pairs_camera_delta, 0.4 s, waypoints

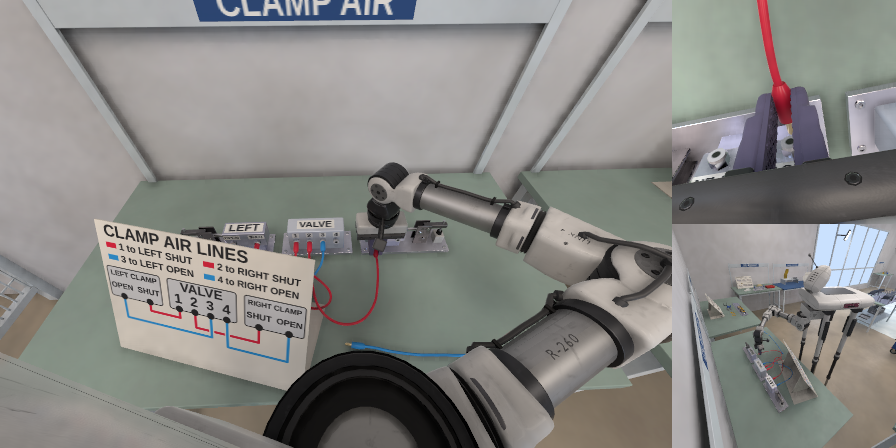R 103 67 685, 0 66 76, -100 3 -3, 12. Base. Head 16 49. Camera 624, 0 -66 -76

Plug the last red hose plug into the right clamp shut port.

position x=+3 y=-8 z=+4 rotation rx=+0.0 ry=+0.1 rz=+0.1 grip=-12 | base forward=+0 left=+0 turn_left=+0.0
